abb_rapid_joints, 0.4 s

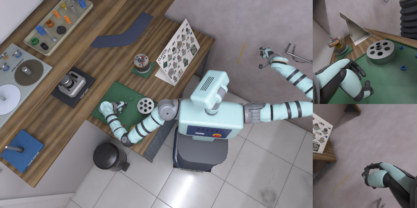R joints 45 109 -26 132 88 -59 71, 439 -316 1163, 26 2 -97, 96 9 26, 0, tips 28 65 80, 24 92 102, 4 34 54. L joints -45 47 46 92 132 -100 -30, 102 571 879, -18 -21 -96, -91 39 9, 6, tips 15 -26 91, 15 -52 91, 5 -36 62. Torso joints 288. Base. Camera -359 153 2351, 33 12 -93, 12 -99 -8
T_ROB_R: MoveAbsJ [44.5,108.5,-26.3,132.2,88.1,-59.3,70.9], vmax, fine, tool0;
T_ROB_R: g_MoveTo 0.0;
T_ROB_R: Set_thumb [27.5,65.1,79.5];
T_ROB_R: Set_index [24.3,91.8,102.1];
T_ROB_R: Set_middle [4.2,34.1,53.8];
T_ROB_L: MoveAbsJ [-44.6,46.8,45.8,92.4,132.2,-99.8,-30.3], vmax, fine, tool0;
T_ROB_L: g_MoveTo 5.5;
T_ROB_L: Set_thumb [15.0,-26.2,90.6];
T_ROB_L: Set_index [14.9,-52.4,91.1];
T_ROB_L: Set_middle [5.5,-36.2,62.0];
Set_torso [287.9];
Set_base [0.0,0.0,0.0];

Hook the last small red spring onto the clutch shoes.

T_ROB_R: MoveAbsJ [44.5,108.3,-26.3,132.2,88.0,-59.6,71.0], vmax, fine, tool0;
T_ROB_R: Set_thumb [27.5,65.1,79.4];
T_ROB_R: Set_index [23.8,91.4,101.8];
T_ROB_R: Set_middle [4.2,34.1,53.7];
T_ROB_L: MoveAbsJ [-47.4,39.7,48.8,83.3,133.7,-105.6,-43.5], vmax, fine, tool0;
T_ROB_L: g_MoveTo 5.0;
T_ROB_L: Set_index [14.7,-52.4,91.0];
T_ROB_L: Set_middle [5.5,-36.4,61.5];
